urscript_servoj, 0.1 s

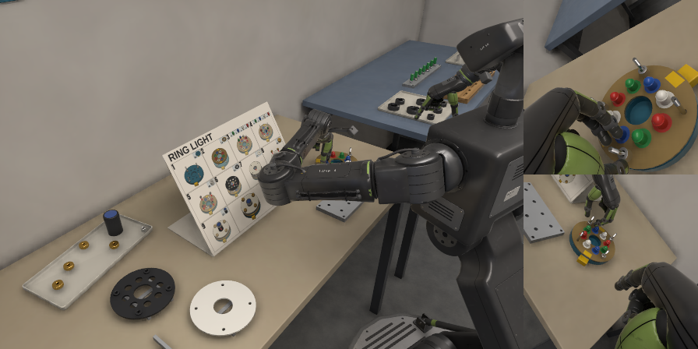R joints 91 85 -67 137 103 -69 10, 328 -231 1040, 0 2 -100, 71 71 1, 72, tips 15 -12 123, 15 105 124, 7 44 75, -10 40 66, -21 39 60. L joints 70 40 -73 105 66 -60 14, 504 75 896, 3 -1 -100, -66 75 -3, 22, tips 15 -28 124, 24 -66 126, 6 -65 125, -10 -41 61, -22 -41 56. Torso joints 380. Base. Camera -386 855 1614, 72 -43 -55, -52 -85 -2
servoj([1.5969, 1.4834, -1.1754, 2.3871, 1.7914, -1.2038, 0.1725]) # right
rq_move(65) # right
set_thumb([0.015, -0.012, 0.123]) # right
set_index([0.015, 0.105, 0.124]) # right
set_middle([0.007, 0.044, 0.075]) # right
set_ring([-0.010, 0.040, 0.066]) # right
set_little([-0.021, 0.039, 0.060]) # right
servoj([1.2200, 0.7067, -1.2713, 1.8239, 1.1596, -1.0411, 0.2449]) # left
rq_move(196) # left
set_thumb([0.015, -0.028, 0.124]) # left
set_index([0.024, -0.066, 0.126]) # left
set_middle([0.006, -0.065, 0.125]) # left
set_ring([-0.010, -0.041, 0.061]) # left
set_little([-0.022, -0.041, 0.056]) # left
set_torso([0.380])
set_base([0.000, 0.000, 0.0000])

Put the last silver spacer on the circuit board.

set_thumb([0.016, -0.012, 0.123]) # right
set_index([0.015, 0.106, 0.124]) # right
set_ring([-0.010, 0.040, 0.067]) # right
set_little([-0.021, 0.039, 0.059]) # right
rq_move(198) # left
set_thumb([0.015, -0.029, 0.124]) # left
set_index([0.024, -0.065, 0.126]) # left
set_middle([0.006, -0.066, 0.125]) # left
set_ring([-0.010, -0.041, 0.062]) # left
set_little([-0.021, -0.039, 0.058]) # left
set_base([0.000, 0.000, 0.0001])
